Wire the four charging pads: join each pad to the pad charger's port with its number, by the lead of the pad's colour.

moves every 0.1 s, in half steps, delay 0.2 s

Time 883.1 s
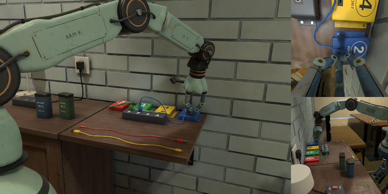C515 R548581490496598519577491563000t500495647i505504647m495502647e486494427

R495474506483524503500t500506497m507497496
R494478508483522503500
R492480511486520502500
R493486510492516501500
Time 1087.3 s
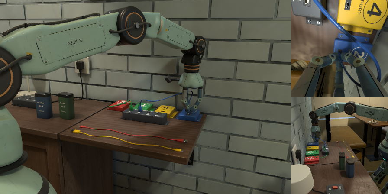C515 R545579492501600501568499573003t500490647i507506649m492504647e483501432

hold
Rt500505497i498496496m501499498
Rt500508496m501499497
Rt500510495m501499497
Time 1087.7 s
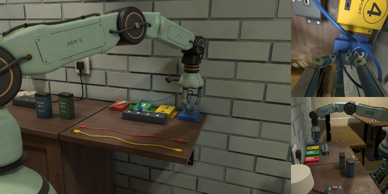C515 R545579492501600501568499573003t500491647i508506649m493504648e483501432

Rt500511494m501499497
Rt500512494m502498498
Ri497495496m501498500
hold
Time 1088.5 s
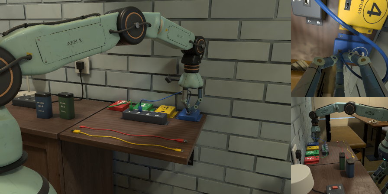C515 R545579492501600501568499573003t500496645i512510647m492506646e483501432

R498500496508516499500
R498502496510520500500
R498500496513522499500
R498500496513522499500
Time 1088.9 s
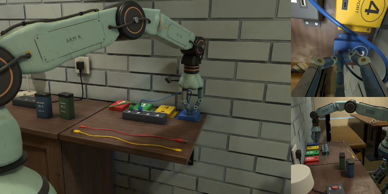C515 R545580492502600506574495567003t500496645i512510647m492506646e482495431

R496500495513522499500
R496502495513522499500
R497500498510520500500
R497500498510518500500
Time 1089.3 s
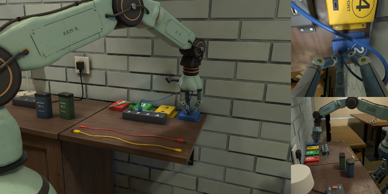C515 R544580491504599515585489552003t500496645i512510647m492506646e481487428

R498500496508514499500
R498502496506508499500
R500500500503504500500
hold
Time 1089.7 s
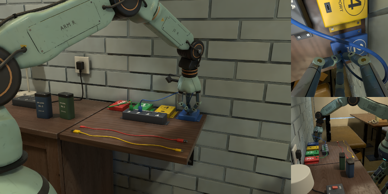C515 R544580491507597521590485540003t500497645i512510647m492506646e480482426

R500500500
hold
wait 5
R500500500496506502500
R500500500493510503500
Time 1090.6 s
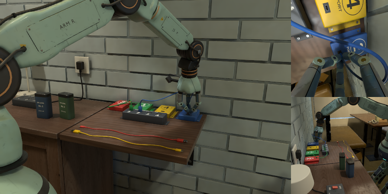C515 R544580491507597522591485539003t500497645i512510647m492506646e479482426

R500502500496506502500
hold
hold
hold
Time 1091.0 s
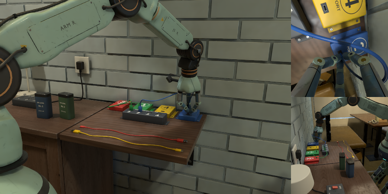C515 R544580491506598519593487536003t500497645i512510647m492506646e480484427

hold
hold
R499500502
hold
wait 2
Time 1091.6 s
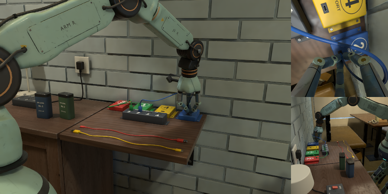C515 R544580491506598519593487536003t500497645i512510647m492506646e480484427

hold
hold
R500502500
hold
R500502500
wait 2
R500502500
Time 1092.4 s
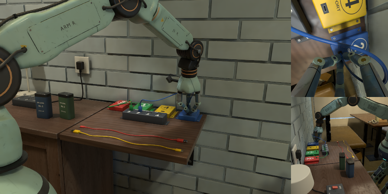C515 R544581491506598519593487536003t500497645i512510647m492506646e480484427

hold
R501502498
hold
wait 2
R500500500498500499500
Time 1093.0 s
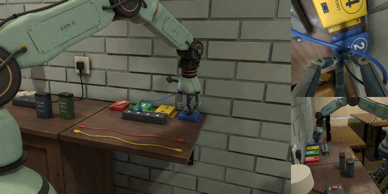C515 R544581491506598519593487536003t500497645i512510647m492506646e480484427

R500500503497500498500
R500500503497500498500
R500498503497500498500
R500498503495500496500
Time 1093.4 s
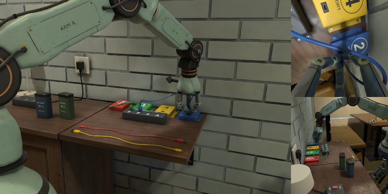C515 R544581491507598517592487536003t500497645i512510647m492506646e479484428

hold
R500498500498498499500
hold
R500500500
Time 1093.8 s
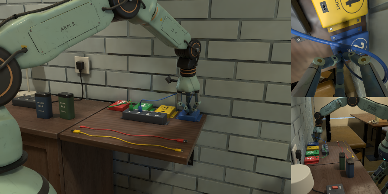C515 R544581491509598515592486536003t500497645i512510647m492506646e479485428

hold
hold
hold
hold
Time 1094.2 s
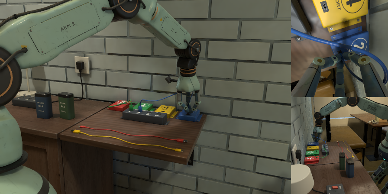C515 R544580491509598515592486537003t500497645i512510647m492506646e479485428

R499500502
hold
hold
hold
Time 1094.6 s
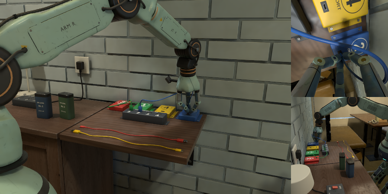C515 R544580491509599515592486537003t500497645i512510647m492506646e479485428

R500502500
R500504500
R500504500
R500504500
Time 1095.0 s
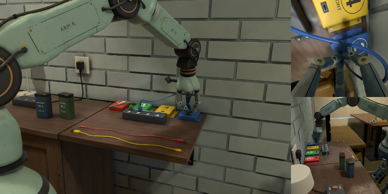C515 R544581491509598515592486537003t500497645i512510647m492506646e479485428

R500504500
hold
hold
R500504500502502501500
R501504498506506502500
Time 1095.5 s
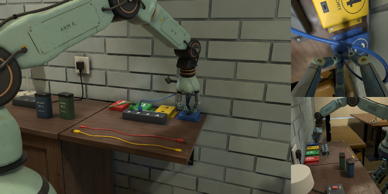C515 R544581491509598515592486537003t500497645i512510647m492506646e479485428

R501504498506506502500
R500506497505504504500
R500506500505504504500
R500504500506506502500
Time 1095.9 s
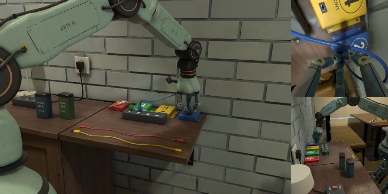C515 R544581491508598518593486533003t500497644i512510647m492506646e479484427

hold
R500504500
hold
hold
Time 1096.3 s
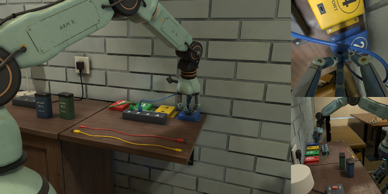C515 R544582491508597521594486530003t500497644i512510647m492507646e479483427

R500506500
R500510500
hold
hold
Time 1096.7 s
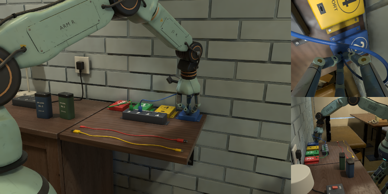C515 R544582491508598521594486530003t500498644i513509647m492507646e480483427

hold
Rt500489502i502501500m494501500
Rt500486501i504502500
Rt500488499i505503500
